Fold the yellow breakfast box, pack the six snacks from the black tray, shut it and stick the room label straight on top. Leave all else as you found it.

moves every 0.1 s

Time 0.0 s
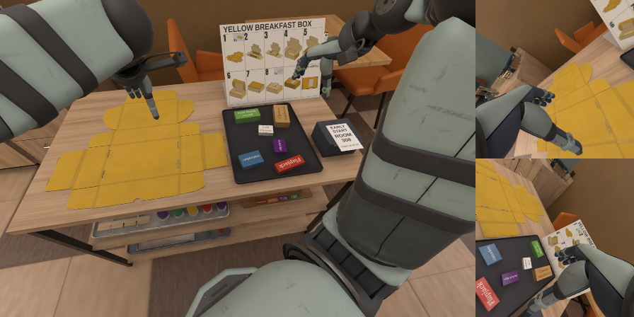C553 R545565354500600500445500583081t513490603i518589604m503589605r489590602e535497276 L449570343500600500556500417081t513510603i518411604m503411605r489410602e449517255 E466553

R500499498 L500499498
L500500498
hold
R499500499e499496504 Le498497502
Re499492506 Le497494503
Re498491507 L499500499e496493503
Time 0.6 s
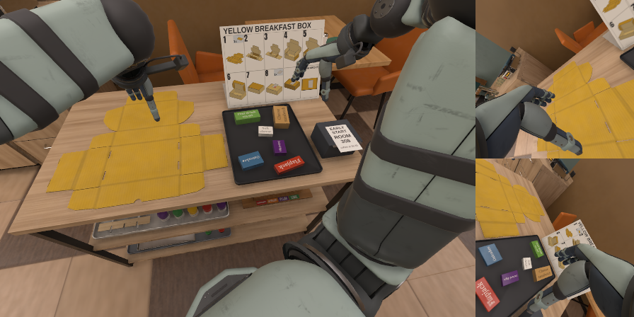C553 R545567354500600500444500583081t513490603i518589604m503589605r489590602e535498277 L449572343500600500556500417081t513510603i518411604m503411605r489410602e448518256 E466553

Re498490507 Le496492503
Re499488507 Le496491503
Re499487509 Le495489504
R500500498e499486510 Le495489505
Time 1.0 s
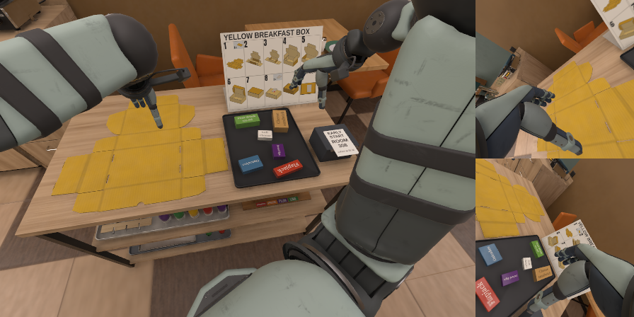C553 R545573354500600500444500583081t513490603i518589604m503589605r489590602e535498280 L449578343500600500556500417081t513510603i518411604m503411605r489410602e446519257 E466553

Re499485511 Le495488505
Re500484512 Le495487505
Re500484513 Le495487506
Re501484513 Le495488506
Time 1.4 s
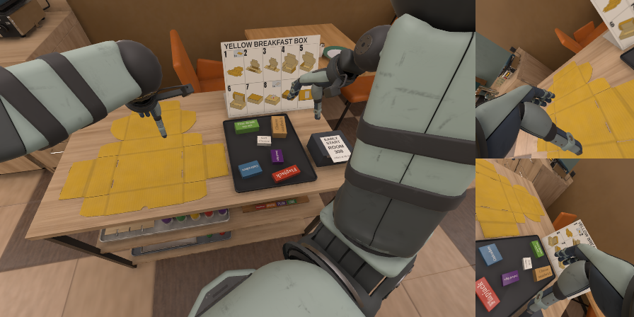C553 R545581354500600500444500583081t513490603i518589604m503589605r489590602e534499284 L449586343500600500556500417081t513510603i518411604m503411605r489410602e444521258 E466553

Re501484514 Le496488506
Re501484515 Le496488507
Re502484515 Le497488507
Re503485515 Le497489507
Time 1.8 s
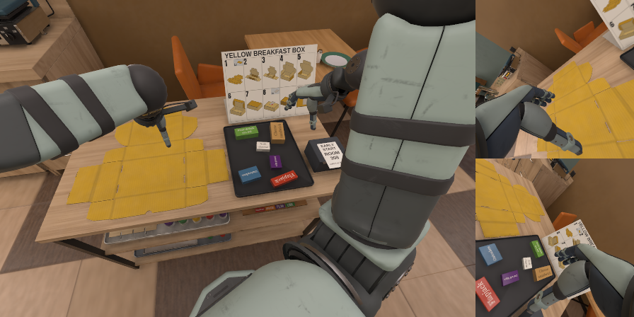C553 R545591354500600500445500583081t513490603i518589604m503589605r489590602e535501290 L449596343500600500555500417081t513510603i518411604m503411605r489410602e442525261 E466553

Re502486515 Le498489507
Re503487516 Le498490507
Re503487516 Le498490507
Re504488516 Le498490507
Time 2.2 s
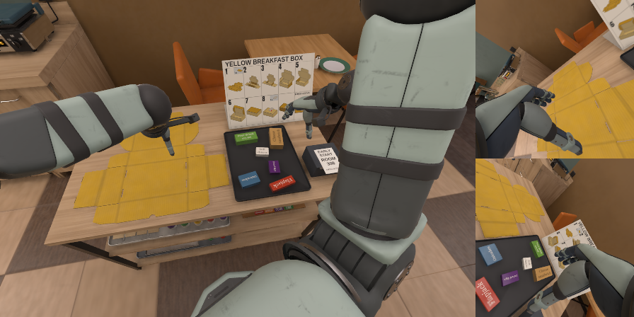C553 R545600354500600500445500583081t513490603i518589604m503589605r489590602e537504296 L449605343500600500556500417081t513510603i518411604m503411605r489410602e441529263 E466553

Re504488516 L500499498e499490506
Re503491514 Le499492506
R500498499e502493511 Le499495505
Re502495508 Le499496504
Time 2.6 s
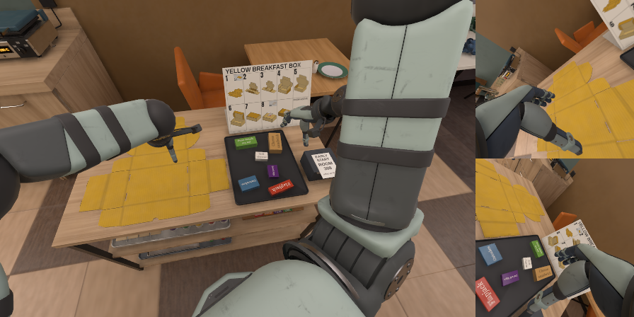C553 R545607354500600500445500583081t513490603i518589604m503589605r489590602e538507301 L449612342500600500556500417081t513510603i518411604m503411605r489410602e440532265 E466553

Re501496507 Le500497503
L499498498
Re501498504 Le500499502
hold
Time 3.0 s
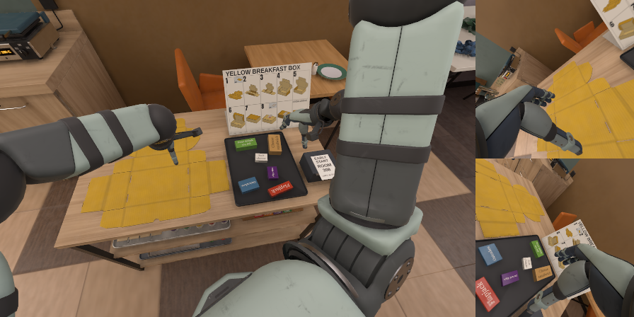C553 R545610354500600500445500583081t513490603i518589604m503589605r489590602e539508303 L449614342500600500555500417081t513510603i518411604m503411605r489410602e440533266 E466553

hold
L500499499
R500498498
hold
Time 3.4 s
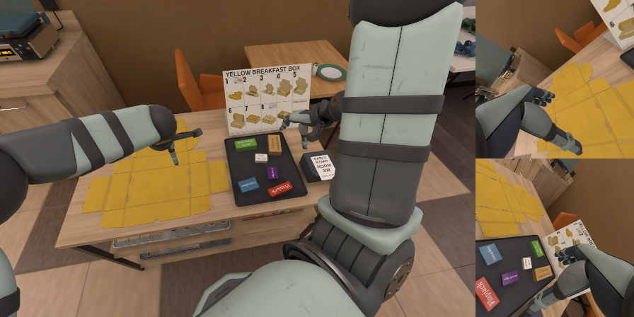C553 R545610354500600500445500583081t513490603i518589604m503589605r489590602e539508303 L449615343500600500556500417081t513510603i518411604m503411605r489410602e440534266 E466553

hold
B502505495
B505516486
B509528476
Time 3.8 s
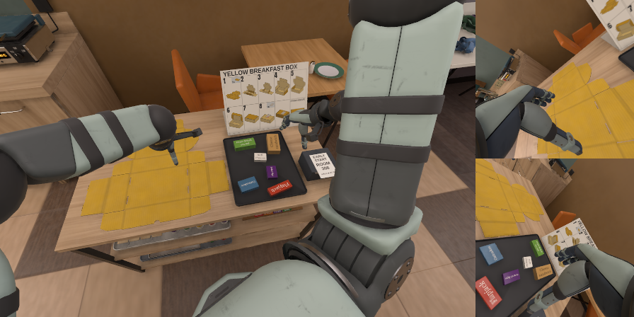C553 R545610353499600500445500583081t513490603i518589604m503589605r489590602e537508303 L448615342500600500555500417081t513510603i518411604m503411605r489410602e438534266 E466553

B513538467
B517547459
B520553452
B522557448
